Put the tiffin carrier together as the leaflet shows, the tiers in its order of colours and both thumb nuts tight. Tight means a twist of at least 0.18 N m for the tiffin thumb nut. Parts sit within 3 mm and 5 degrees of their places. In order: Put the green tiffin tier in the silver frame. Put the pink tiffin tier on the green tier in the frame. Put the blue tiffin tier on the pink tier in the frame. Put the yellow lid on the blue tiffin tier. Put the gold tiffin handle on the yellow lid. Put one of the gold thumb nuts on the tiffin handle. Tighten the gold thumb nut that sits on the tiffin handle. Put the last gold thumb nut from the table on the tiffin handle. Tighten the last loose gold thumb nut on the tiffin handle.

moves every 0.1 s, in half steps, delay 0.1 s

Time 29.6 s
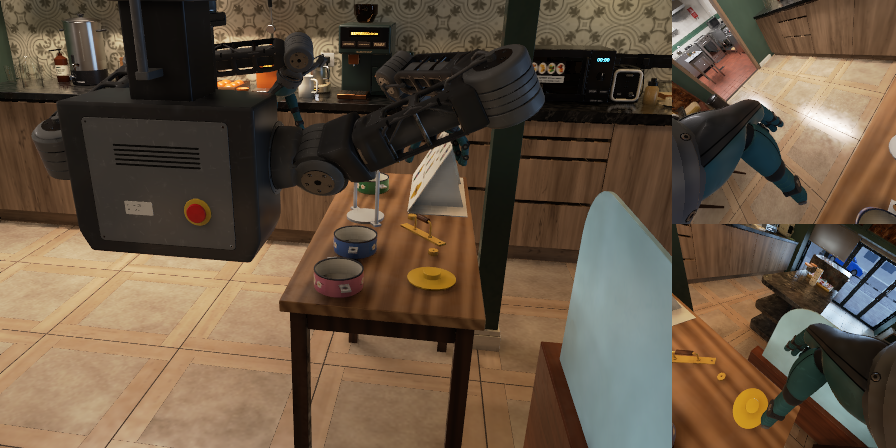C522 R557584563498599515600501509096t515488623i521606624m504606625r487607622e564530468 L468579619514599502578490438096t515512623i521394624m504394625r487393622e392540589

hold
B500500498
B501500492
B502500483
B503500473
B504500464
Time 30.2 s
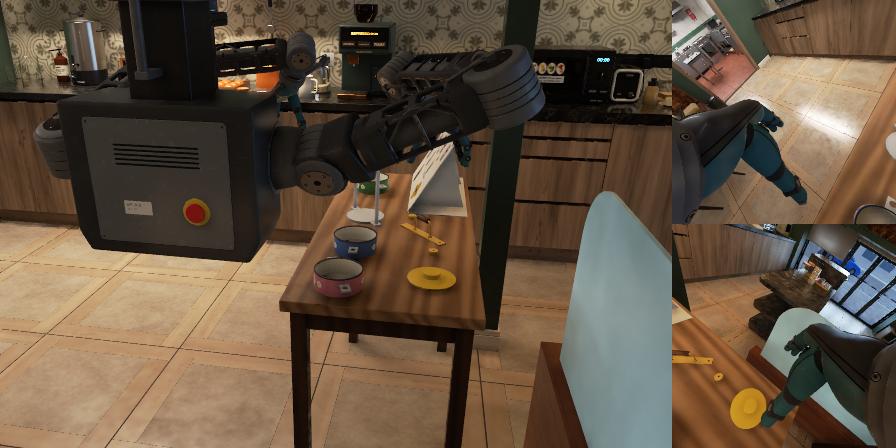C522 R559584560498599515600501506096t515488623i521606624m504606625r487607622e563530463 L472579619514599502576490436096t515512623i521394624m504394625r487393622e396540592

B505500456
B505501449
B506501442
B507501435
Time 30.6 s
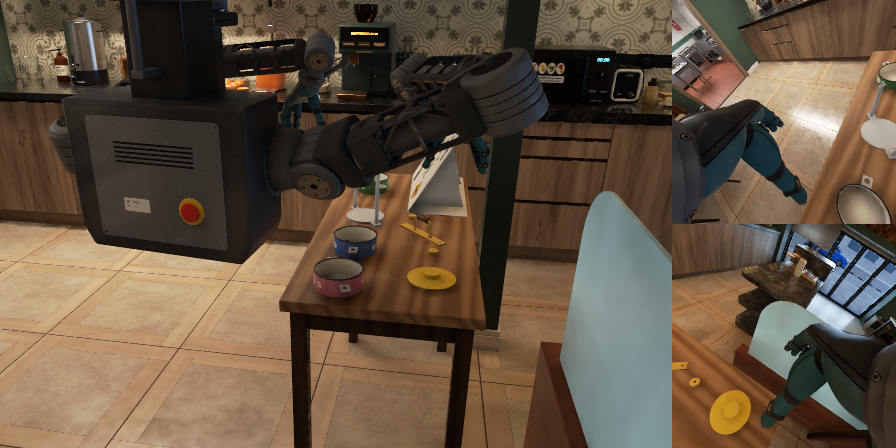C522 R568584542500599515600501491096t515488623i521606624m504606625r487607622e557530447 L490579614514599499566490425096t515512623i521394624m504394625r487393622e410540598

B508501429
B509502424
B510503419
B510504416
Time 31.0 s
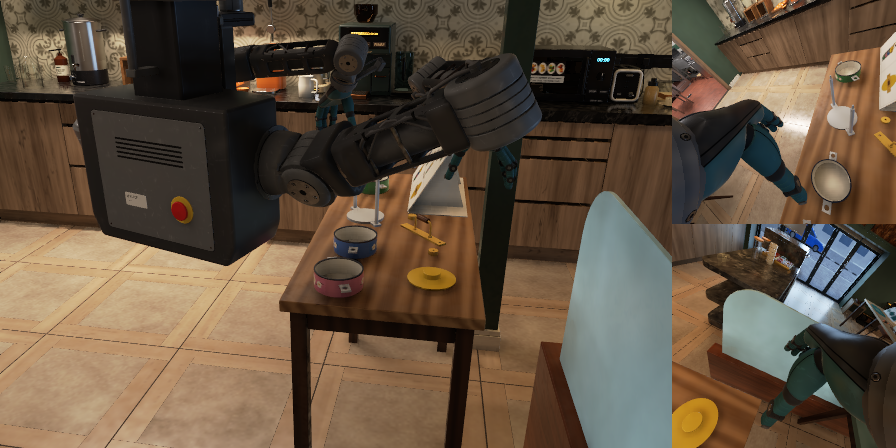C522 R575584520503599515596501473096t515488623i521606624m504606625r487607622e545530426 L511579604514599497551490415096t515512623i521394624m504394625r487393622e432540604

B510504413
B510504412
B509505411
B509506412
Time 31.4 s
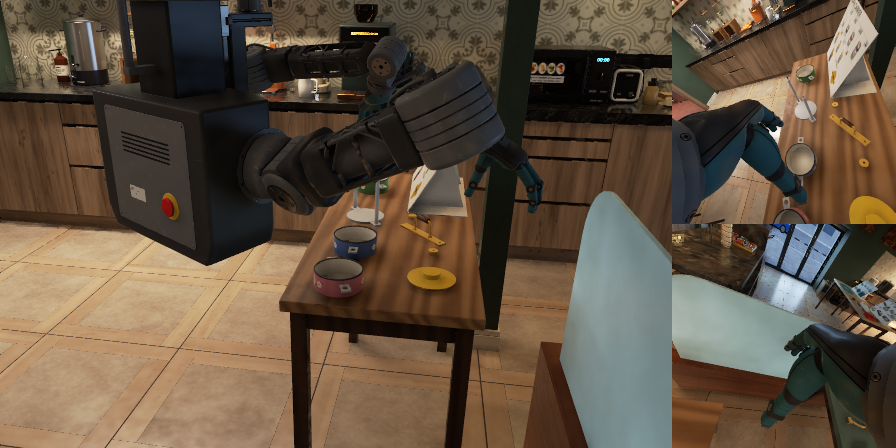C522 R576584489506599514587501450096t515488623i521606624m504606625r487607622e524530405 L535579586512599493529490405096t515512623i521394624m504394625r487393622e459540605

B509507413
B508507415
B507507418
B506506422
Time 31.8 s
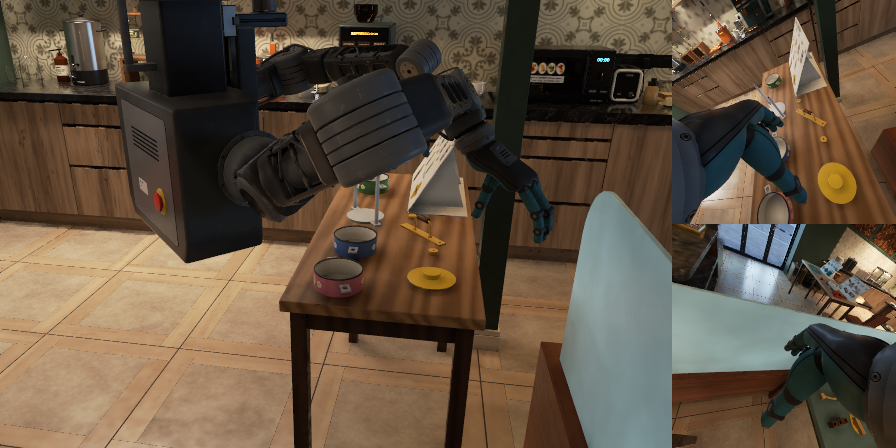C522 R569584459510599512572501431096t515488623i521606624m504606625r487607622e498530390 L553579564510599491505490401096t515512623i521394624m504394625r487393622e483540600

B505506427
B505506432
B504506439
B503506446
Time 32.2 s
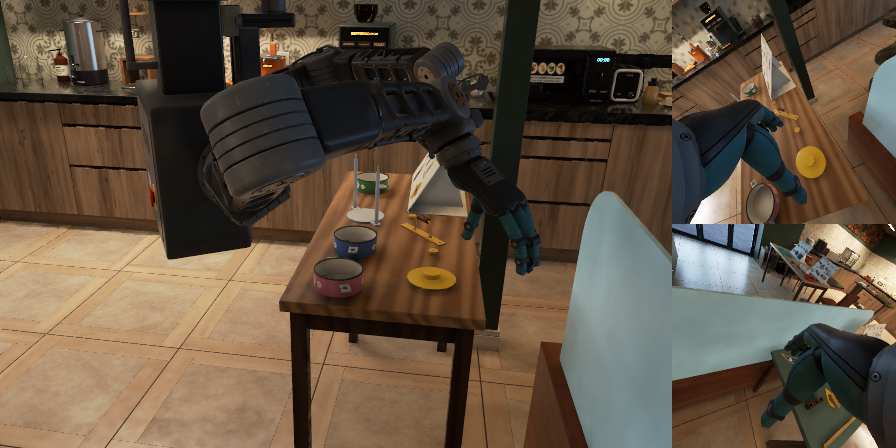C522 R557584436512599510557501418096t515488623i521606624m504606625r487607622e475530383 L562579542508599489484490402096t515512623i521394624m504394625r487393622e501540592

B502505454
B502503461
B501502470
B501502479
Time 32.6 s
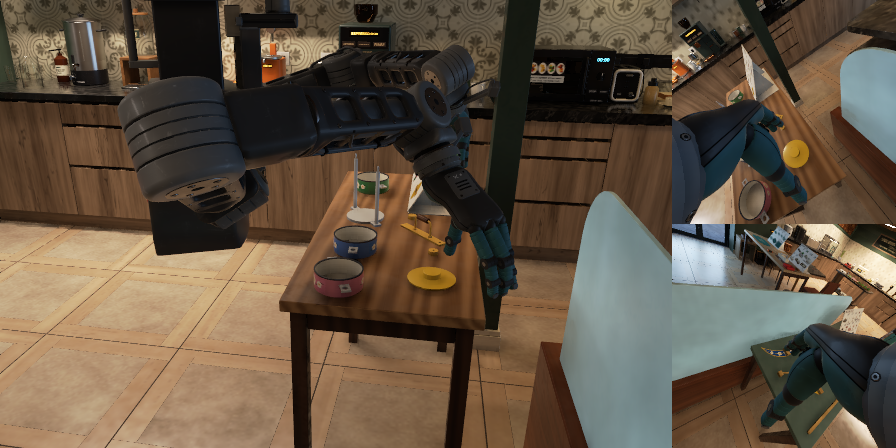C522 R546584422513599508545501411096t515488623i521606624m504606625r487607622e460530381 L566579526507599488471490405096t515512623i521394624m504394625r487393622e510540586

B501502488
hold
hold
hold
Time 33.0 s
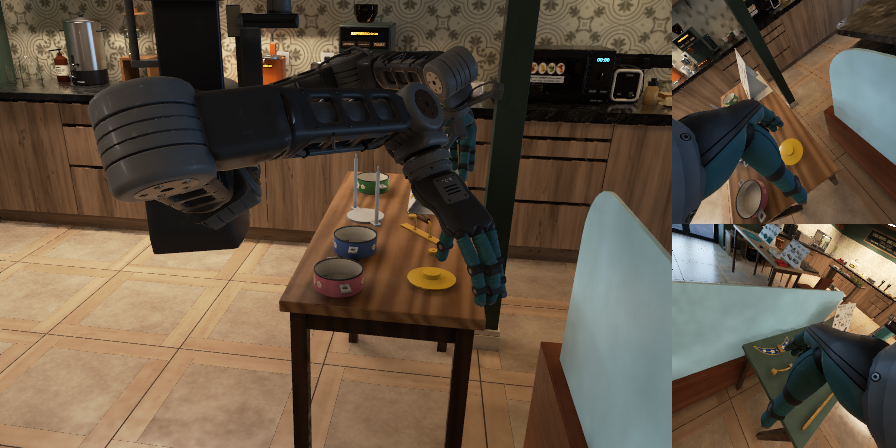C522 R544584421513599507543501410096t515488623i521606624m504606625r487607622e457530381 L566579524507599488469490405096t515512623i521394624m504394625r487393622e511540585

hold
L498506526502500498500e491484525
L494514554503502495500e479464551
L490516582506502491500e464446572
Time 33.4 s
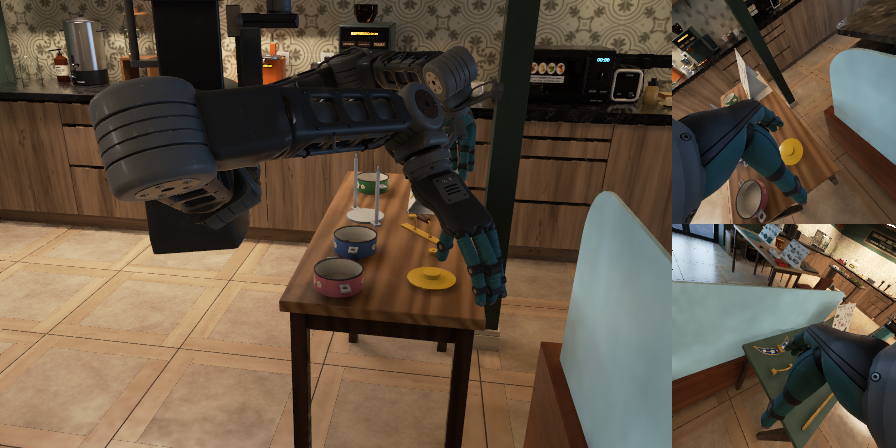C522 R544584420513599507543501410096t515488623i521606624m504606625r487607622e457530381 L566581529508599489469492405096t515512623i521394624m504394625r487393622e509537590

L487516596509504488500e456446579
L487520606512504484500e450448579
L486526614514504483500e450466581
L483526617514502481500e451484584
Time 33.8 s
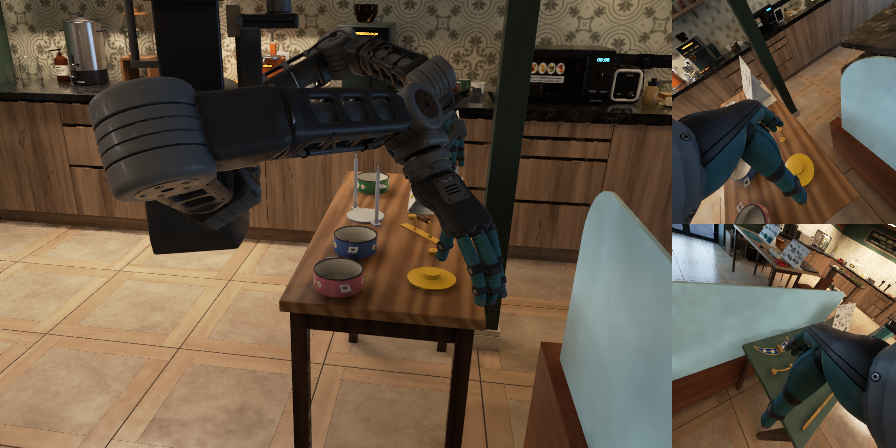C522 R544584421513599508543501410096t515488623i521606624m504606625r487607622e457530381 L564584547517598494466501406096t515512623i521394624m504394625r487393622e500527606

L479524614517502479500e451498585
L476520609517504477500e450500579
L477518606519504478500e450504571
L479522606520504476500
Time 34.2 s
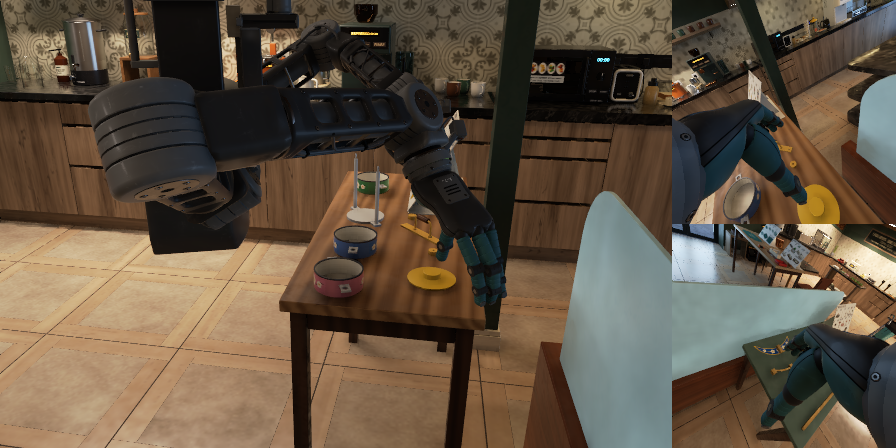C522 R544584421513599507543501410096t515488623i521606624m504606625r487607622e457530381 L560589573534594506465519408096t515512623i521394624m504394625r487393622e490527623

L482526609520502476500
L482526611519502478500
L484522613519502478500
L486522612519504480500e434548569
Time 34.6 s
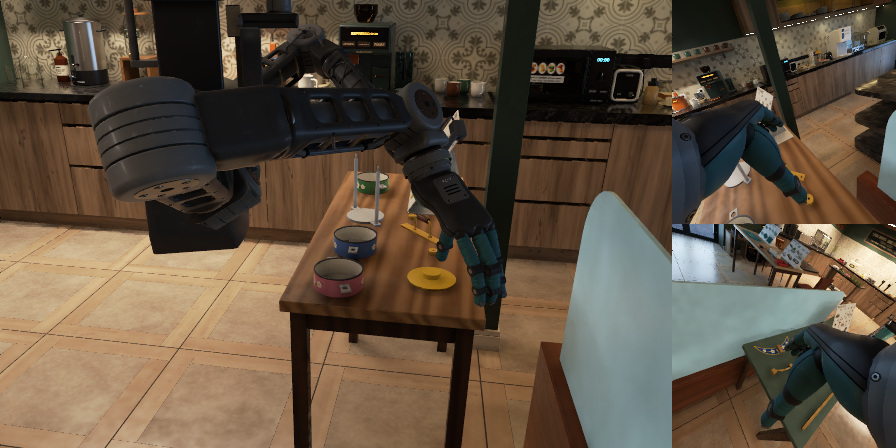C522 R544584421513599507543501410096t515488623i521606624m504606625r487607622e457530381 L557593593547587516467534412096t515512623i521394624m504394625r487393622e478532637

L488524610518504481500e429572573
L489526608518504485500e418592574
L487526608515504489500e408600566
L484522609512504490500e396594553
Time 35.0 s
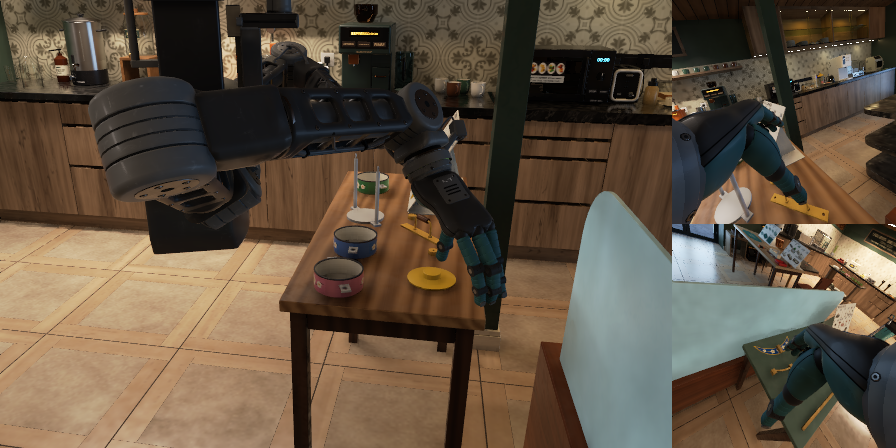C522 R544584421513599507543501410096t515488623i521606624m504606625r487607622e457530381 L555598618558577525469549419096t515512623i521394624m504394625r487393622e461549652

L486520614511504494500e391582540
L487522616511504498500
L489522616508504502500
L489526614505504507500
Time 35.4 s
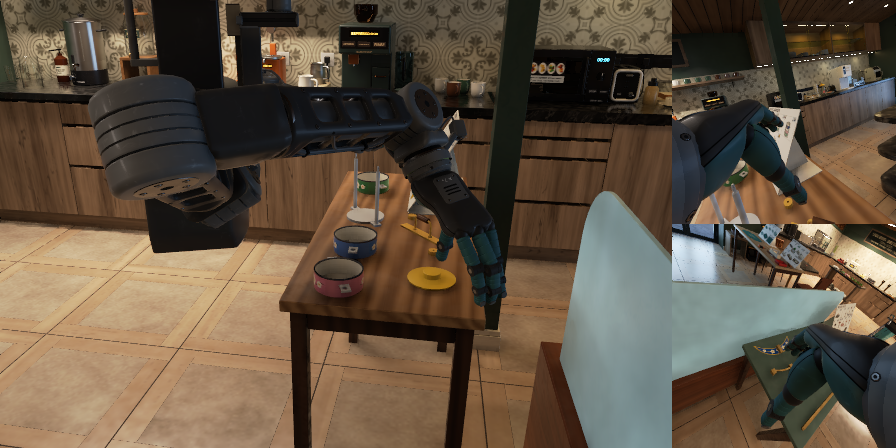C522 R544584421513599507543501410096t515488623i521606624m504606625r487607622e457529381 L552602638560575528468555423096t515512623i521394624m504394625r487393622e441562658

L485528615502504511500
L482528613499506514500
L482528609497506516500
L484528609496506520500
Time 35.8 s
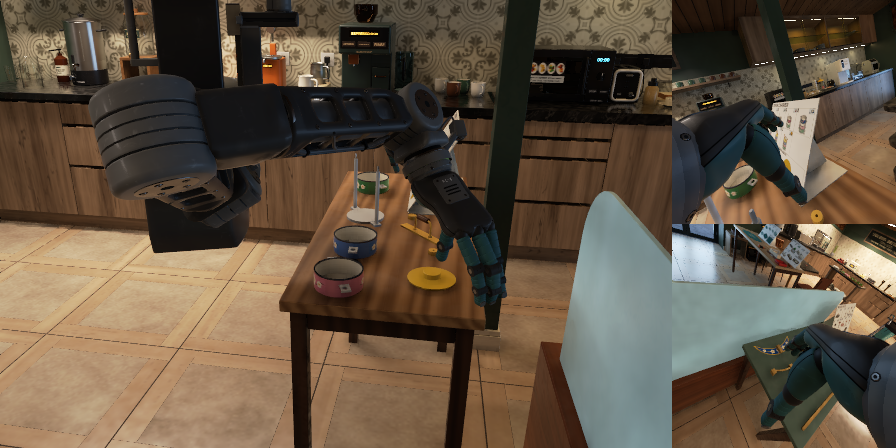C522 R544584421513599507543501410096t515488623i521606624m504606625r487607622e457529381 L549608662555579527461552425096t515512623i521394624m504394625r487393622e426567658

L484528611495504523500e473512494
L482532611493504525500e484510497
L483536607493506525500e496506499
L483536605493506525500
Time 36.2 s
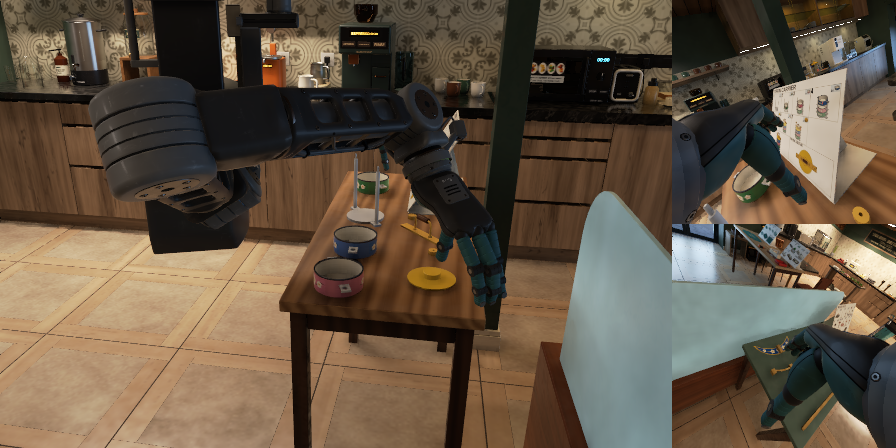C522 R544584421513599507543501410096t515488623i521606624m504606625r487607622e457530381 L545615684541588521450542424096t515512623i521394624m504394625r487393622e423568657

L483536605493506525500
L483538605490504527500
L481540604490504527500
L477542604491506525500
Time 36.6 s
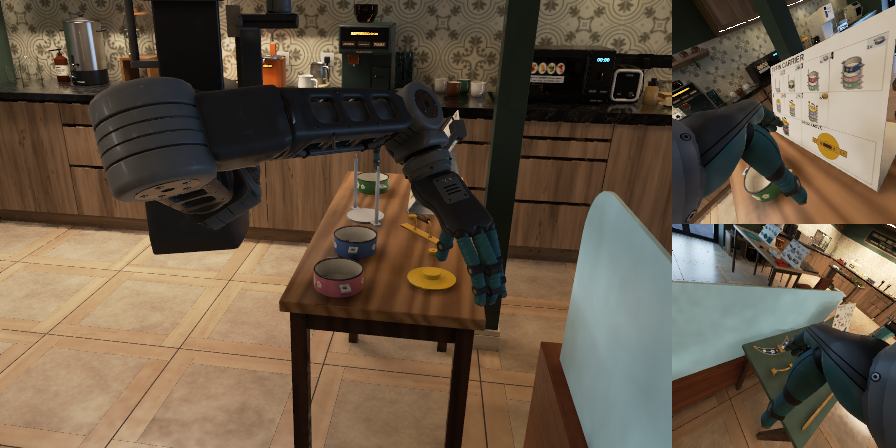C522 R544584421513599507543501410096t515488623i521606624m504606625r487607622e457530381 L541624707523596513440525424096t515512623i521394624m504394625r487393622e429566658

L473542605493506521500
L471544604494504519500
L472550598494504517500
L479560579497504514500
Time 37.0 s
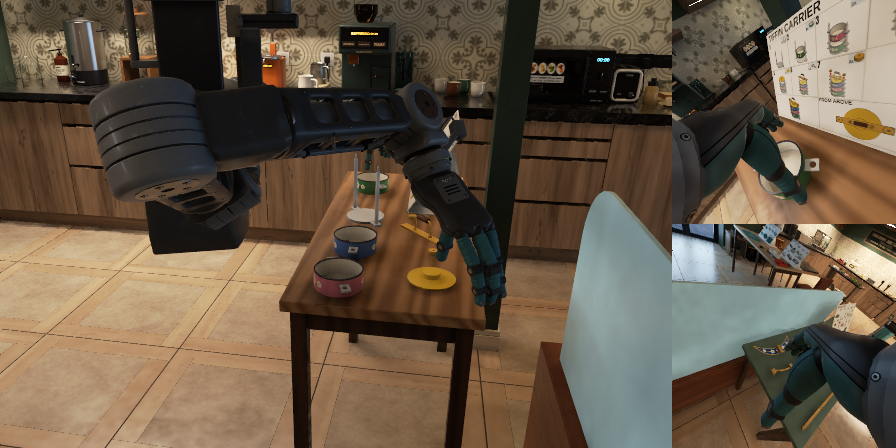C522 R544584421513599507543501410096t515488623i521606624m504606625r487607622e457530381 L536632726511599508435513425096t515512623i521394624m504394625r487393622e442566658

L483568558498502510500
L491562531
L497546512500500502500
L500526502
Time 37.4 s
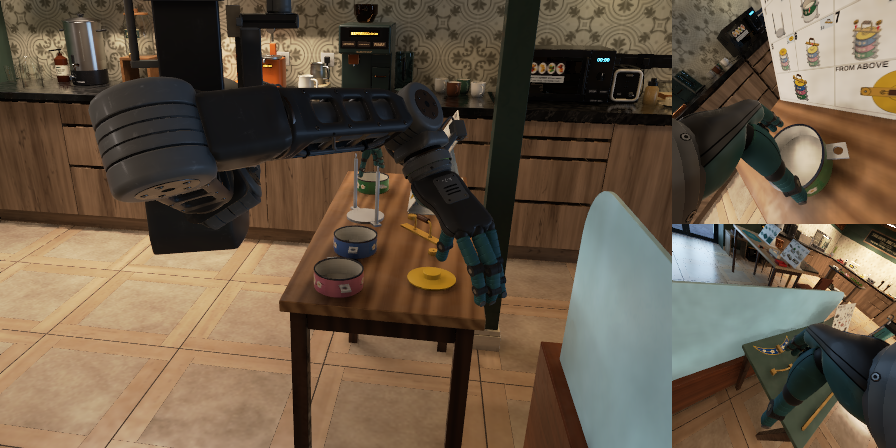C522 R544584421513599507543501410096t515488623i521606624m504606625r487607622e457530381 L533644736506600505433508426096t515512623i521394624m504394625r487393622e453571656

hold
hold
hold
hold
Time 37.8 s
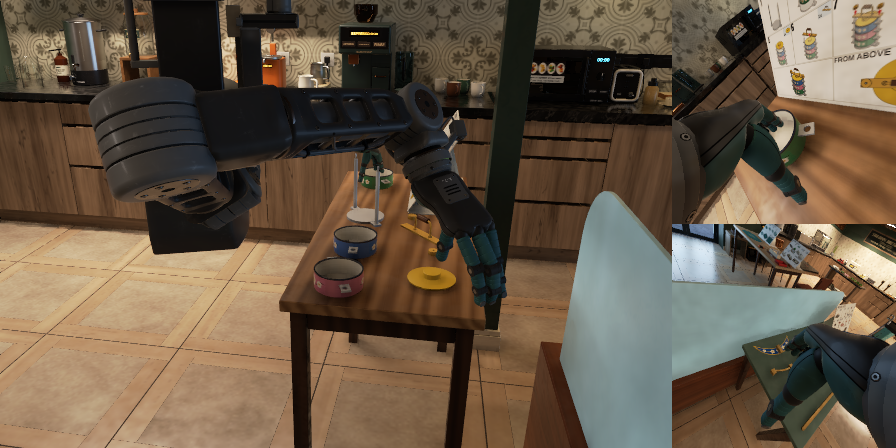C522 R544584421513599507543501410096t515488623i521606624m504606625r487607622e457530381 L533646736505600506433508426096t515512623i521394624m504394625r487393622e453571656

hold
L496498501
L474486505504496499500
L450476505509492498500
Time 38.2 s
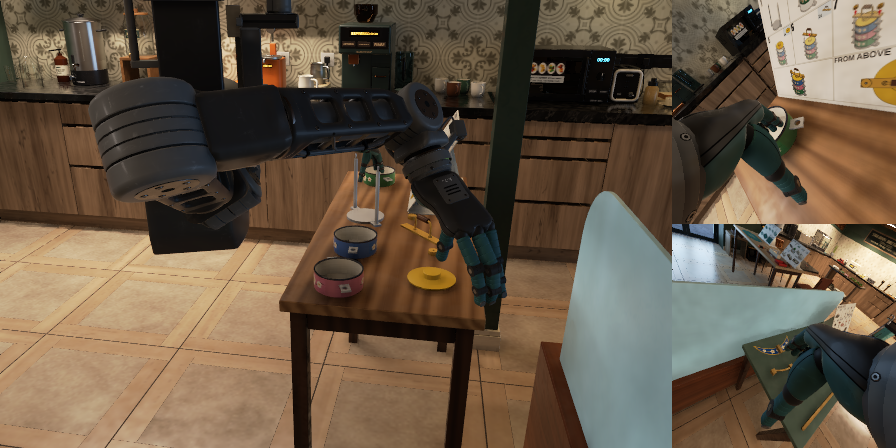C522 R544584421513599507543501410096t515488623i521606624m504606625r487607622e457530381 L532646736505600506433508426096t515512623i521394624m504394625r487393622e451570656

L433470506514488493500
L430470503516486491500
L428468503519484490500
L412462508519480488500
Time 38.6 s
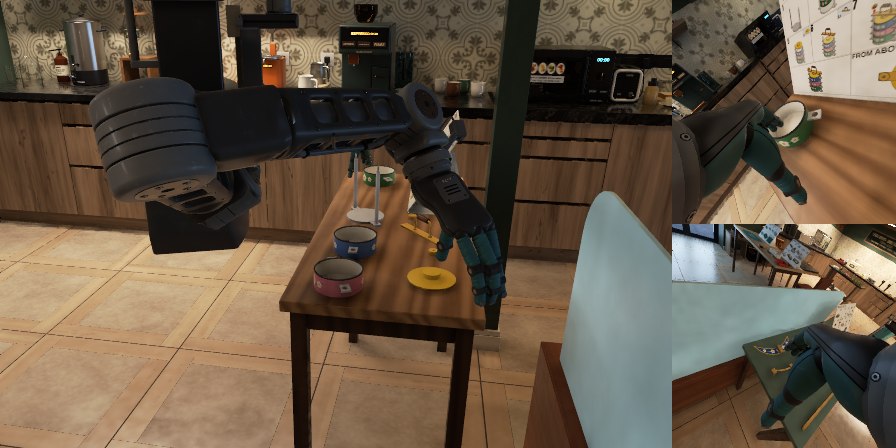C522 R544584421513599507543501410096t515488623i521606624m504606625r487607622e457530381 L519640737509598516441518422096t515512623i521394624m504394625r487393622e430568658

L397454510515476489500
L388448515503472495500
L394444516490472500500
L404448518476476505500
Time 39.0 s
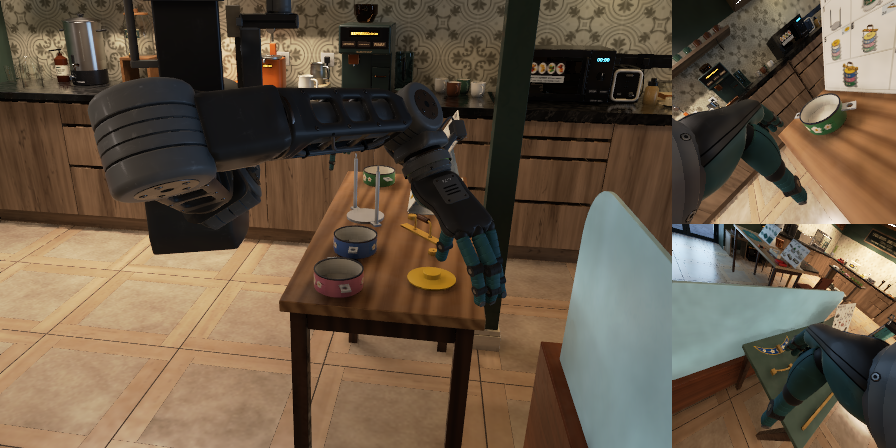C522 R544584420513599507543501410096t515488623i521606624m504606625r487607622e457530381 L499630740511596525456527414096t515512623i521394624m504394625r487393622e410570654

L411452515470478508500e472504490
L415456514469480510500e487508495
L421458514473484511500
L436468511482488508500
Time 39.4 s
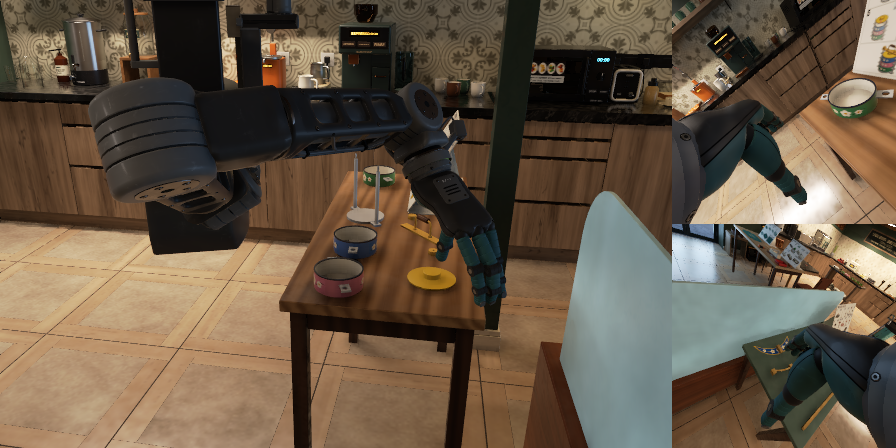C522 R544583421513599507543501410096t515488623i521606624m504606625r487607622e457530381 L479620743503600505470506405096t515512623i521394624m504394625r487393622e405571653

L458480505489492506500
L479490502
L494496501
hold
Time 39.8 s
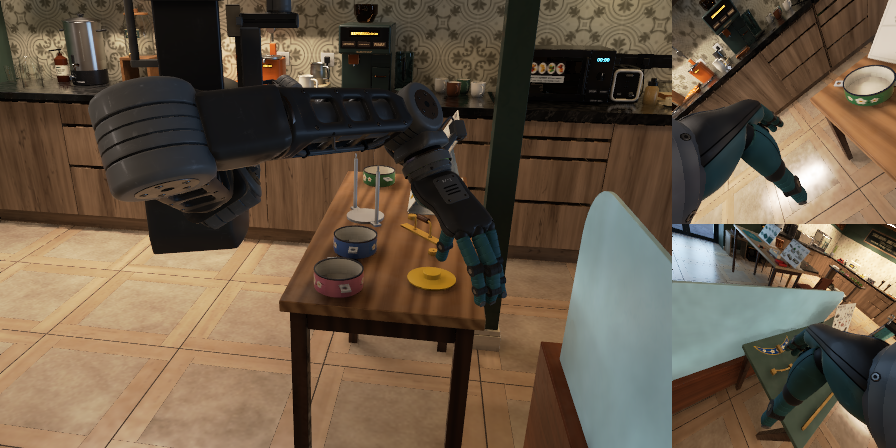C522 R544584421513599507543501410096t515488623i521606624m504606625r487607622e457530381 L473617743500600500474500404096t515512623i521394624m504394625r487393622e405571652

hold
B500500499
B500500490
B500500474
B500500456
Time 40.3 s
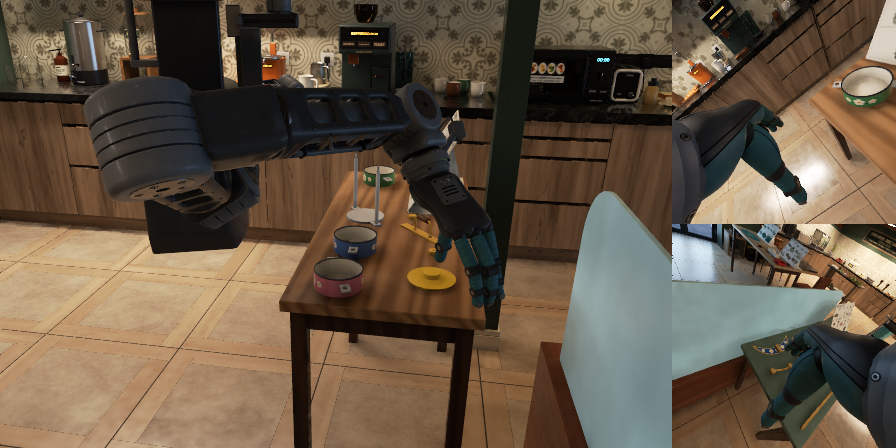C522 R541584418513599507541501409096t515488623i521606624m504606625r487607622e454530381 L479617742500600500471500404096t515512623i521394624m504394625r487393622e409571653

B500500441
B500500432
B500500429
B500500431
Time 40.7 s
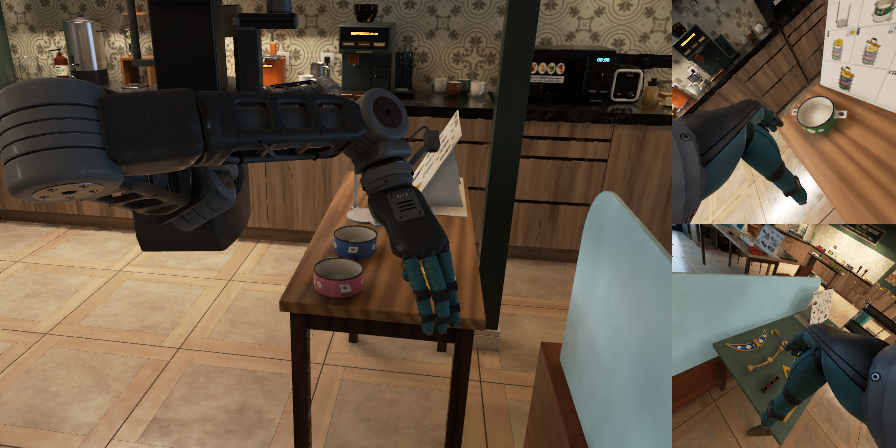C522 R520584398514599504521501402096t515488623i521606624m504606625r487607622e429530380 L525617728500600500452500412096t515512623i521394624m504394625r487393622e434571656

B500500438
B500500449
B500500466
B500500484
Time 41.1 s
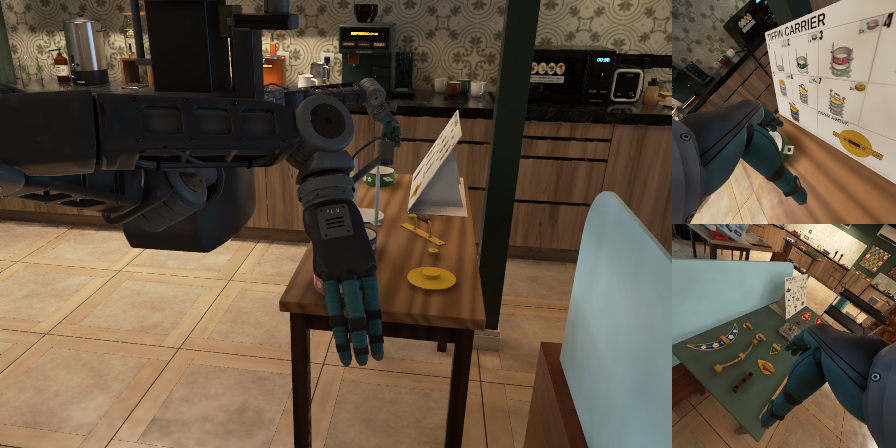C522 R504584388515599502508501400096t515488623i521606624m504606625r487607622e409530382 L552617715500600500441500419096t515512623i521394624m504394625r487393622e456571654

hold
hold
hold
hold
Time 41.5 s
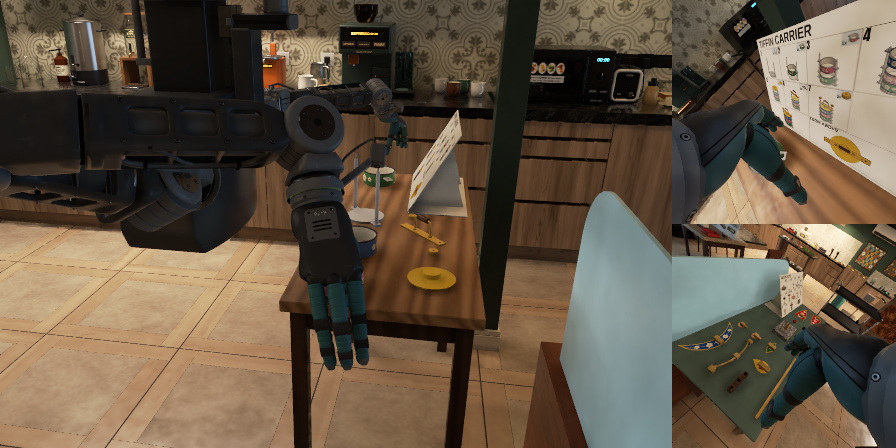C522 R504584388515599502508501400096t515488623i521606624m504606625r487607622e409530382 L552617715500600500441500419096t515512623i521394624m504394625r487393622e456571654

hold
R500504500 L500504500
R500514500e500514500 L500514500e500514500
R500530500e500532500 L500530500e500532500
R500546500e500546500 L500546500e500544500
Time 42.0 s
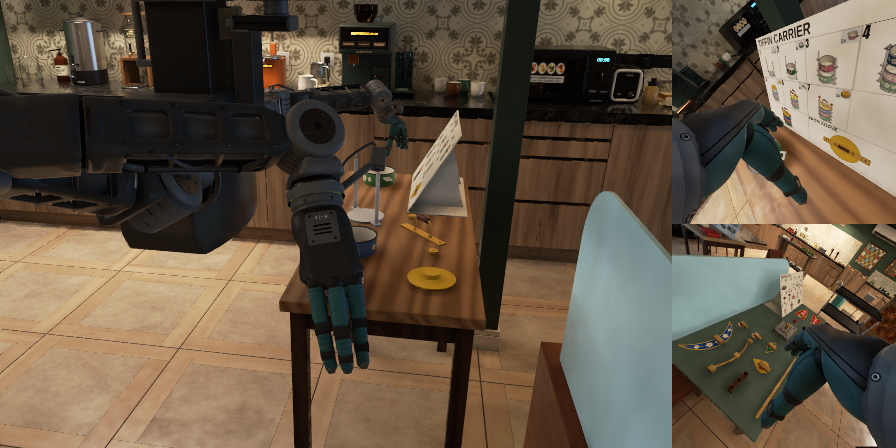C522 R504588388515599502508501400096t515488623i521606624m504606625r487607622e409532382 L552621715500600500441500419096t515512623i521394624m504394625r487393622e456573654

R500556500e500548500 L500556500e500548500
R500558500e500548500 L500558500e500548500
R500552500e500548500 L500552500e500548500
R500546500e500548500 L500546500e500548500
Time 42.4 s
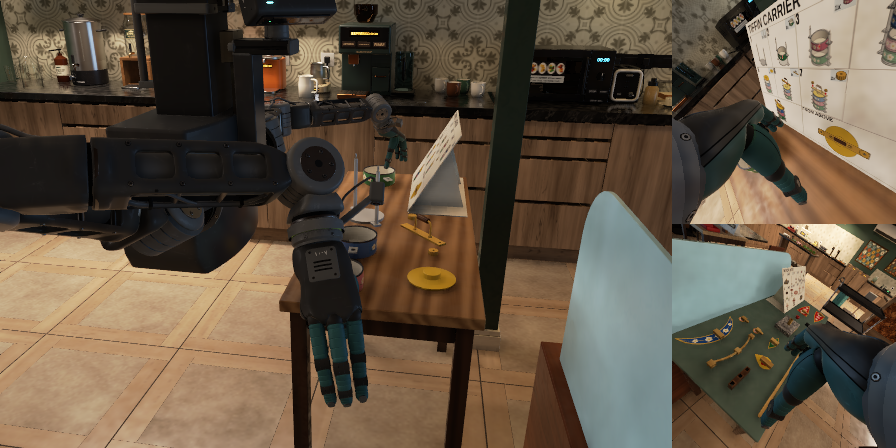C522 R504598388515599502508501400096t515488623i521606624m504606625r487607622e409542382 L552631715500600500441500419096t515512623i521394624m504394625r487393622e456583654

R500544500e500548500 L500544500e500548500
R500536500e498546500 L500536500e500548500
R500522500e498532502 L500522500e500534500
R500506500e498514502
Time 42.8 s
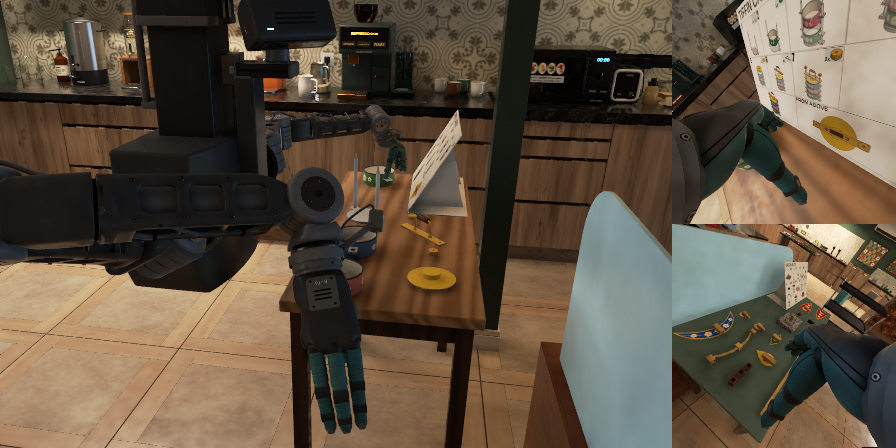C522 R504605388515599502508501400096t515488623i521606624m504606625r487607622e409551382 L552639715500600500441500419096t515512623i521394624m504394625r487393622e456592654

hold
hold
hold
hold
L491496525502502500500
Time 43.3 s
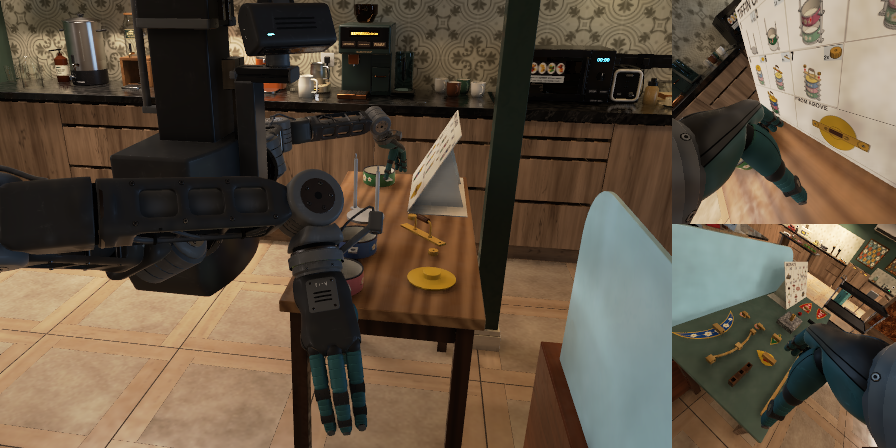C522 R504605388515599502508501400096t515488623i521606624m504606625r487607622e409551382 L552638715500600500441500419096t515512623i521394624m504394625r487393622e456592654

L481492551506506501500
L468488581509510504500
L463488596511512505500
L459498604513514505500
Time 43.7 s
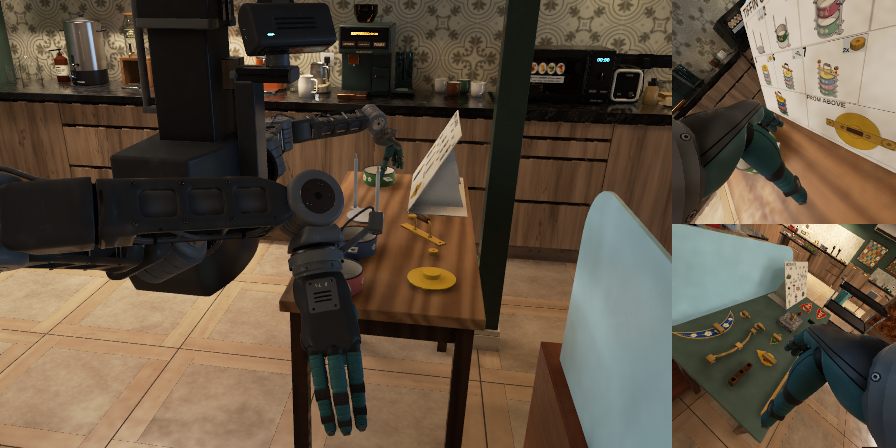C522 R504605388515599502508501400096t515488623i521606624m504606625r487607622e409551382 L548637726498600504437502422096t515512623i521394624m504394625r487393622e459591654

L459512602515516505500
L465532586513514505500
L475544568512510503500
L485542540508506502500
